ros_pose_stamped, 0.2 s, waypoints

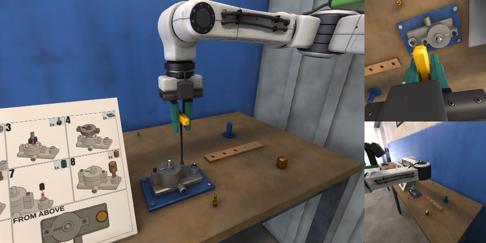R 754 238 188, -1 0 -100, 1 100 0, 20. Base. Camera 356 364 364, 88 -29 -37, -31 -95 -2
pose: {position: {x: 0.7539, y: 0.2376, z: 0.1876}, orientation: {x: -0.005, y: -1.000, z: 0.000, w: 0.004}}
gripper: {position: 0.0198}
base: {forward: 0.0000, left: 0.0000, turn_left: 0.000}

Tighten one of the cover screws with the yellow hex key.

pose: {position: {x: 0.7544, y: 0.2386, z: 0.1858}, orientation: {x: -0.228, y: -0.974, z: 0.002, w: 0.002}}
gripper: {position: 0.0001}
base: {forward: 0.0001, left: 0.0001, turn_left: 0.000}
